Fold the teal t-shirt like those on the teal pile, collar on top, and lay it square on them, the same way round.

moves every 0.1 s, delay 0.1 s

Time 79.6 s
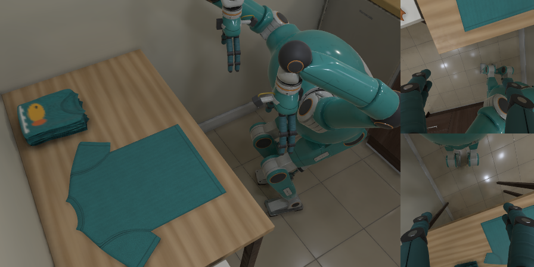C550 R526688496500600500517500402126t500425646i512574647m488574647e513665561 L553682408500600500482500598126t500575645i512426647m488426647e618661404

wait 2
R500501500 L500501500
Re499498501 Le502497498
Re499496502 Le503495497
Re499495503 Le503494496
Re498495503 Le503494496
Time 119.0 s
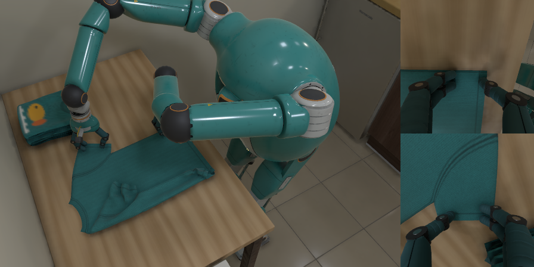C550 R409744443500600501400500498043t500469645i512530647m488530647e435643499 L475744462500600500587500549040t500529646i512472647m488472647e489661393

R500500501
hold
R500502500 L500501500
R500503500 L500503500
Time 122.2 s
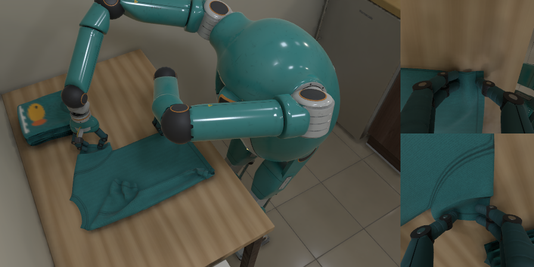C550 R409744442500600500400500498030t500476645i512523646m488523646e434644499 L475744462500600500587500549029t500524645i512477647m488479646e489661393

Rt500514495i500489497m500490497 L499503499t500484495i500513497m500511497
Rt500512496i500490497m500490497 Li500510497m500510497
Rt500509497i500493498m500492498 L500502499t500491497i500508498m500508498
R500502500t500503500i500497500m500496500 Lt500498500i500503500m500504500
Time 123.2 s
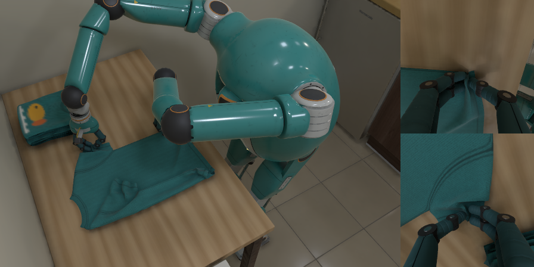C550 R408745442500600500400500498004t500489643i512511644m488511644e434644498 L474745462499600500587501549004t500510643i512489645m488489644e489661393

R500504500t500495502i500504502m500504502 Lt500505502i500497501m500497502
L499503499t500504502i500497501m500496502
R499503500t500499501i500502501m500502501 Lt500506502
Rt500503499i500499500m500499500 L499503499t500506503i500498502m500496502
Rt500505499i500498500m500498500 Lt500507503i500498502m500495503
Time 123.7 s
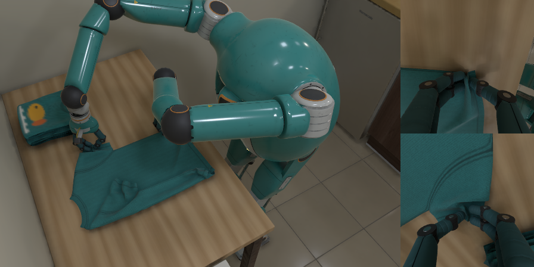C550 R408745442500600500400500498006t500488643i512511645m488511645e434644498 L474745461500600500587500549007t500512644i512487645m488489645e489661393

Rt500506498i500497499m500497499 Lt500503502i500500501m500498502
Rt500508497i500494498m500494498 L500503499t500497500i500502499m500502500
R500503500t500508497i500494498m500494498 L499503498t500491497i500507497m500507498
Rt500506498i500495499m500495499 Lt500488495i500510496m500509496
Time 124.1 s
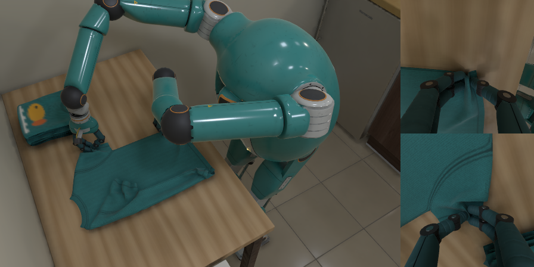C550 R408745442500600500400500498000t500493642i512509644m488509644e434644498 L474744461500600500587500549008t500513645i512487646m488488646e489661392

R500503500t500504499m500496500 Lt500491496i500507497m500507497
Rt500503499i500497500m500497500 Lt500495498i500504499m500504499
Rt500502499i500499500m500499500 Lt500497499i500503500m500503500
Rt500500501i500500501m500500501 L500503500t500498500i500502500m500502500
Rt500499501i500501501m500501501 Li500502500
Rt500498501i500502501m500502501 Lt500499500i500501500m500501500
Rt500499501i500501501m500501501 Lm500502500
Rt500503499i500498500m500498500 L500503499t500494498i500505498m500505499
Rt500506498i500495499m500495499 Lt500490496i500508497m500508497
R499503500t500509496i500493498m500493498 L499503499t500489495i500509496m500509496
Ri500493497m500493497
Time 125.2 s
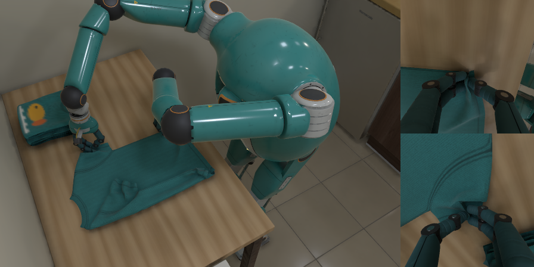C550 R408745442500600500400500498000t500493643i512507645m488508645e434644498 L474744461499600500587500549001t500509644i512491646m488491645e489661392

Rt500510495i500493497m500493497
Lm500509497
hold
R500504500
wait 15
R500500499501499500500 L500502498501500501500
R501496498502498501500 L500500497503500502500
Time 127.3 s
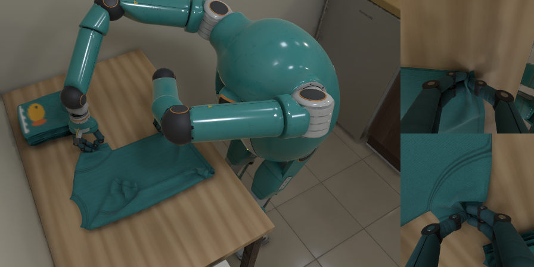C550 R408745442500600500400500497000t500493643i512506645m488506644e434645498 L474744461499600500587500549000t500508644i512491645m488491645e489661392

R502491496503497502500 L501498496504500502500
R502488495504497502500 L502497497505500502500
R503488494504496501500 L502496497505500503500t500489495i500508497
R504488493504496501500 L502495496505500503500
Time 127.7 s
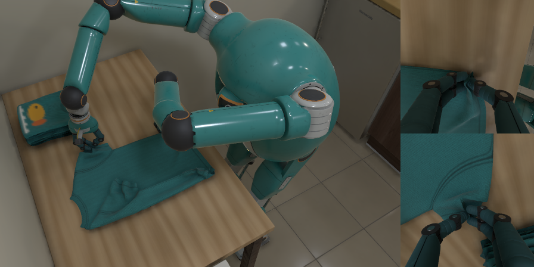C550 R409741440497600505400498493000t500494643i512506645m488506644e435642496 L474743460496600507587500549000t500508643i512493645m488492645e490661387

R504487493505496502500 L502495496506500503500
R505487493505495503500 L503495496507500504500
R506487491505494503500 L503495495507500504500i500508497m500509496
R507487489506494503500 L504494494507500504500
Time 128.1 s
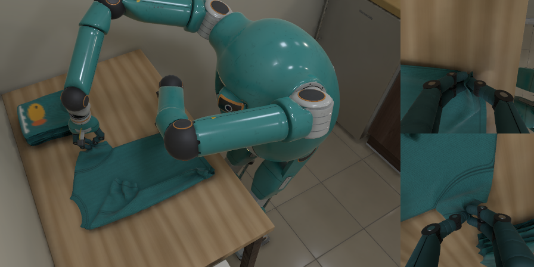C550 R411735437493599512401495485000t500494643i512506645m488506644e437639491 L475741458490598516587501549000t500507643i512493645m488492645e492660380

R507488488507494503500 L505495494508500504500
R508490487507494503500e509494477 L505495493509500504500
R509491485507493503500e511493475 L505495492509500505500
R511490482508493503500 L505494491510500506500
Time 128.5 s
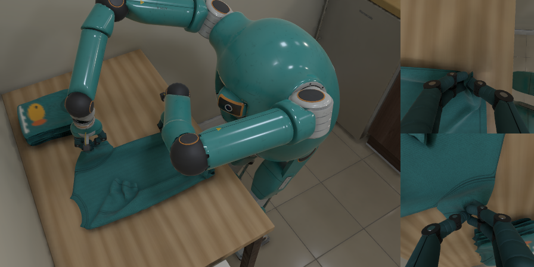C550 R414729432487597521403492476000t500494643i512506645m488506644e440636483 L477738456484595528587500549000t500507643i512493645m488492645e496661370

R513492480509492504500 L507496490511500506500
R513490477508492504500 L506494489511500506500
R514494477508492504500 L507497488511500505500e522509471
R514496477508492504500 L508498489511500506500e524511472
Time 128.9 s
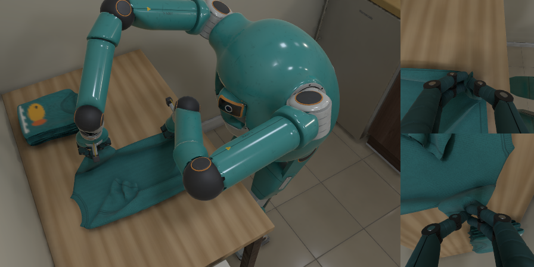C550 R419726423479593531407491463000t500494643i512506645m488506644e446635471 L479736452476587542587500549000t500507643i512493645m488492645e503665357

R514498478509491504500 L508500489511500506500e527517473
R513501480509491504500 L507501489511500506500
R512505481509492504500 L507502490511500506500
R512507481508492504500 L507503491511500506500
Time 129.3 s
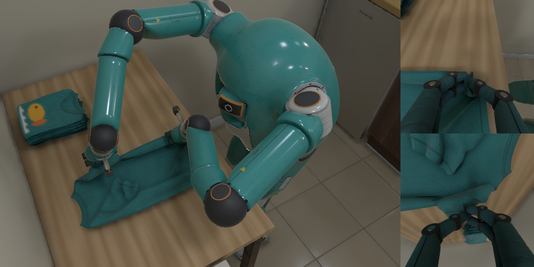C550 R425725414469587539414491450000t500494643i512507645m488506644e453638458 L482735447468577556587500549000t500507643i512493645m488492645e515671345

R511508482508491504500 L506504491511500506500
R510509483508492504500 L506504491511500506500
R510510485508493504500 L506505492510500506500
R509509486508493504500 L505505493509500506500
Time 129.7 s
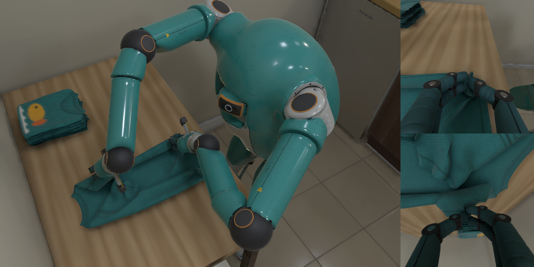C550 R428728407460580544420493441000t500494643i512507645m488506644e461646447 L485736444463565566587500549000t500507643i512493645m488492645e529681336

R508509488507493504500 L504505495508500505500
R507509489505494503500 L503506496508500504500
R506509491505495503500 L503506496507500504500
R505509492505495503500 L503505496506500504500e521516497
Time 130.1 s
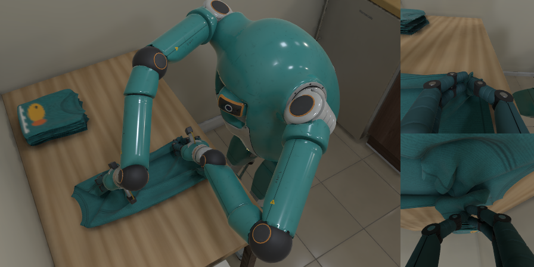C550 R432732401451573548427496432000t500494643i512507645m488506644e468654439 L487739441458552575587500549000t500507643i512493645m488492645e540688332

R506509492504495502500 L502505497506500503500e519516498
R506508493504496502500 L501505497506500503500
R504508494504496502500 L501505498505500503500
R503508495503496501500 L502504498504500503500
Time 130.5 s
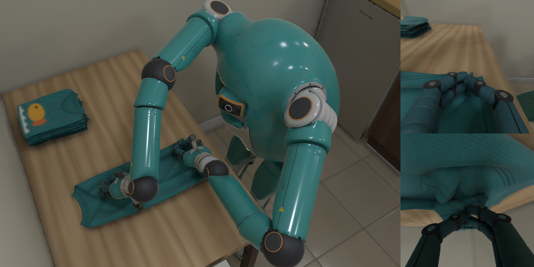C550 R434735398445568549432498427000t500494643i512507645m488506644e474661436 L487740440456543579587500549000t500507643i512493645m488492645e547694331

R503506496503497501500 L502504498504500502500
R502504496503498502500 L501503499503500502500
R501504498 L501503500502500501500
L500501500
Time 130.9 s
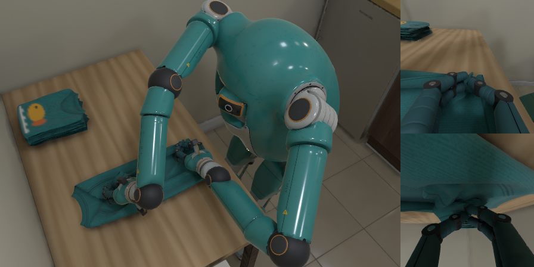C550 R435738396442564550435501424000t500494643i512507645m488506644e478666433 L488742439454538581587501549000t500507643i512493645m488492645e551697331

R500500500
hold
hold
hold
Rt500509496
hold
Ri500493497
hold
hold
Rm500493497
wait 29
Rt500508497i500494498m500494498 Lt500491496i500506497m500508497e504504501
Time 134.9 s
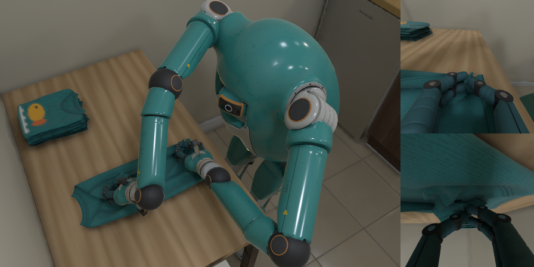C550 R435738396442564550435500424000t500494643i512507645m488507644e478667433 L488742439454537581587500549000t500507643i512493645m488492645e551697331

Rt500501499i500499500m500499500 L501500500t500498499i500501499m500502499
Rt500490501i500508501m500508501 L502501500t500509501i500491501m500492501
Rt500491502i500507501m500507501 L502501500t500508502i500492502m500493501
R500500499t500483502i500515501m500516501 L502500500t500517502i500485502m500485501
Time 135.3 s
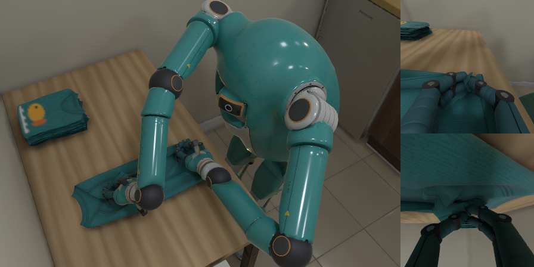C550 R435738396442564550435500424002t500490644i512510645m488510645e478667433 L488742439454537581587500549004t500511644i512490645m488489646e553698331

Rt500493501i500506501m500507501 L503500500t500507501i500494501m500491501
Rt500490501i500510501m500510501 L503500501t500510500i500490500m500488500
R501500499t500496500i500504500m500504500 L503500501t500503500i500496500m500497500
R503500497t500494500i500507500m500506500 L504499499t500505500i500495500m500496500
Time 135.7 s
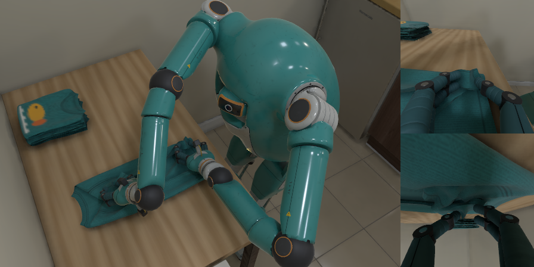C550 R435738396442564550435500424025t500478645i512520647m488521646e479667433 L490742440454537581587500549028t500523645i512479647m488477646e554699331

R505499495t500497500i500504500 L506499497t500503500i500497500
R507497492t500496500i500504500m500504500 L507498494i500497500
R509496490i500503500m500503500 L507497491
R509496491 L507497490
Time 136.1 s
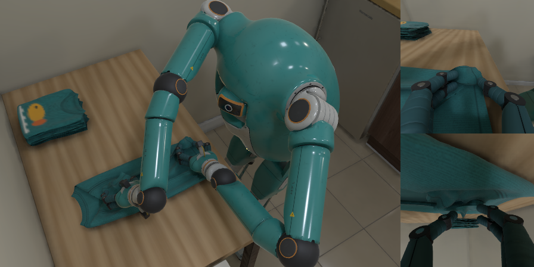C550 R438737393442564550435500424035t500473645i512525647m488526646e481670432 L492741438454537581587500549035t500526645i512475647m488475646e556698330

R507495493499500499500 L506496490499500499500
R503493496496502496500 L504495491494500497500
R498491499492504493500t500499500i500501500m500501500 L503495493490500494500e495484495
R496490501490505492500 L502494493487500492500
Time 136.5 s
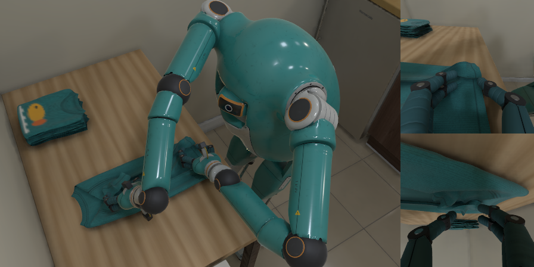C550 R440735391446569548433500426038t500472645i512527647m488527646e483670431 L495740433455543578587500549035t500527645i512474647m488475646e558691328

R496489502489505491500 L501493494486500492500
R495487502489505491500 L501491494486500492500
R494488503490505492500t500499500i500501500 L501491496487500493500e484486501
R495491503493504494500e480487514 L499494502490501496500e496520506
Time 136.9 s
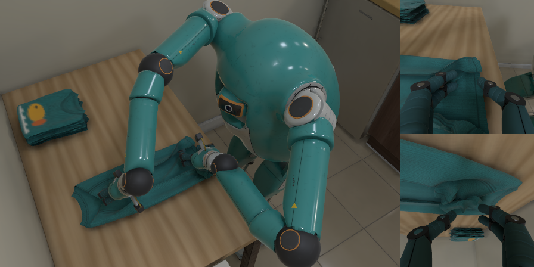C550 R439730391458582540428497431039t500471645i512528647m488528646e472657437 L495737430462563567587500549035t500527645i512474647m488475646e552683327

R497494502496502496500 L498496504494501498500e512555513
R498497502497501497500 L501497497497499497500e526570519
R498495502497501498500 L502497492497499497500e525561522
R498496502497502497500 L501498495496500498500e513550525
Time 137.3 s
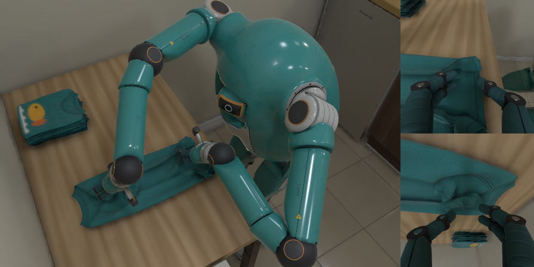C550 R437727392464587535426496433041t500470645i512528647m488528646e466652441 L496735430465570562587500549035t500527645i512474647m488475647e556701332

R497495502497502497500 L499497498496500498500e504541526
R496494503497502497500 L499496498495499497500e499544535
R494491504495502496500 L500494496492499496500e490552550
R491488506493503494500 L501493495490500495500e479544553
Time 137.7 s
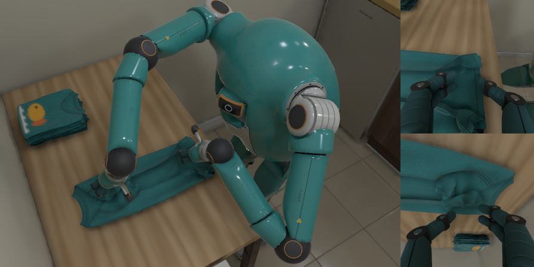C550 R436725393469590532424496436041t500470645i512528647m488528646e463649444 L496734428468576557587500549035t500527645i512474647m488475646e560721344

R489486508492504493500 L500492496489500494500e468520534
R488486508492504493500 L499491497489499494500e464494508
R493492505495503496500 L500494498493499496500e476488496
L500498499
